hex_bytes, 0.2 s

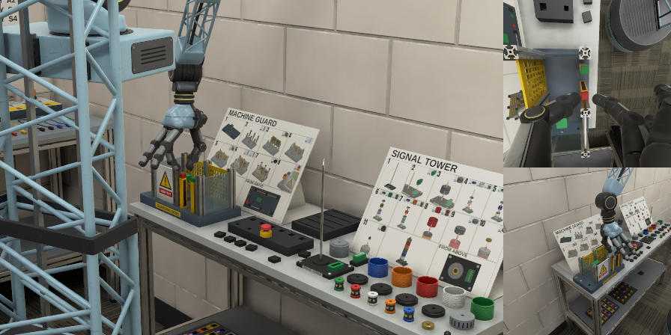R -199 635 2256, -2 99 -14, -78 -10 -61, 19, tips 0 -23 175, 30 116 163, 0 19 178, -30 118 163. Camera 802, 0 28 96, 100 0 0

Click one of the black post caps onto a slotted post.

91880F7627EF7B89BCE6F8008147FE800800800800800800800800800
